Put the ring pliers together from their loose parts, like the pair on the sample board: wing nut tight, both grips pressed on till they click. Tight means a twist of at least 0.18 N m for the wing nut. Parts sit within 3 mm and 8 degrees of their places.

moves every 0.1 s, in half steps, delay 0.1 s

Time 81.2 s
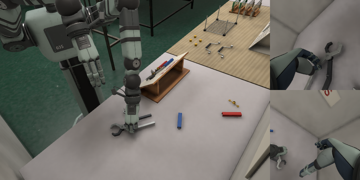C544 R461588361500600500539500408081t513490603i518589604m503589605r489590602e389541412 L478668362500600498508502600005t513469604i520452605m506451605r492464547e484562430

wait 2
L496500501t502489496i498505498m499505498
Lt501496499i499502499m500502499
Lt500501500i500499500m500499500
hold
Lt500501500i501499500m500499500
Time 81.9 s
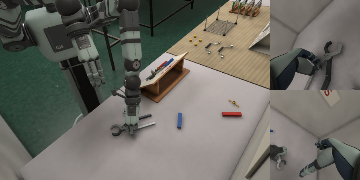C544 R461588361501600500539500408081t513490603i518589604m503589605r489590602e389541412 L478668362500600498508502600008t513471604i520451605m506450605r492464547e484564429

Li500499500m500499500
L499498503t500503500i500497500m500497500
hold
Li500499500
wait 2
L498488501
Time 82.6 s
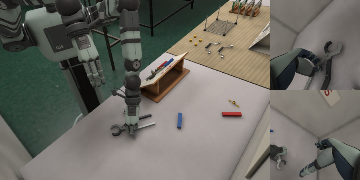C544 R461588361501600500539500408081t513490603i518589604m503589605r489590602e389541412 L478668362500600498508502600013t513473604i520448605m506447605r492464547e484564429

L498476501
L498456501i500499500r500501503
L497438503t500501500r500502505
L497420503m500499500r500502506
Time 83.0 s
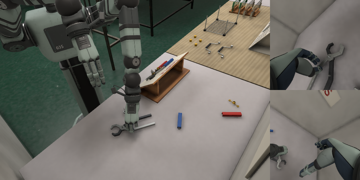C544 R461588361500600500539500408081t513490603i518589604m503589605r489590602e389541412 L478664362500600498508502600013t513473604i520448605m506447605r492464548e484560431

L499410503i500499500r500501505
L502408508502498499500
L510416520502494499500t500501500r500500502
L526432544500490500500
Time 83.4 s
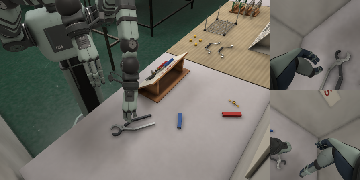C544 R461588361501600500539500408081t513490603i518589604m503589605r489590602e389541412 L479646362500600498507502600015t513474604i520447605m506446605r492466554e481548439

L540450567500484500500r500500501
L553468590500478500500
L564478604502476499500
L568484611502474499500
